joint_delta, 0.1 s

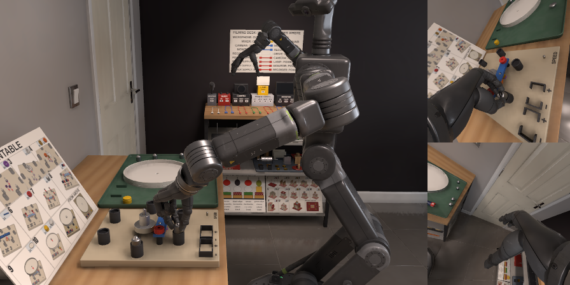R joints 73 87 -30 135 -88 96 -133, 304 -329 354, 0 0 -100, 100 0 0, 96, tips 15 -12 123, 21 106 124, 4 106 125, -13 107 122, -28 104 102. L joints 76 99 -100 80 135 -48 -72, 318 602 73, 0 0 -100, -87 50 0, 11, tips 16 -32 123, 24 -59 124, 6 -58 124, -11 -43 56, -21 -42 51. Torso joints 360. Base. Camera 40 1368 524, 23 -93 -28, -97 -24 1

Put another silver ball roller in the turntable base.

L499499496499505503494489t501488496i499505498m500506498r500500500l500500500
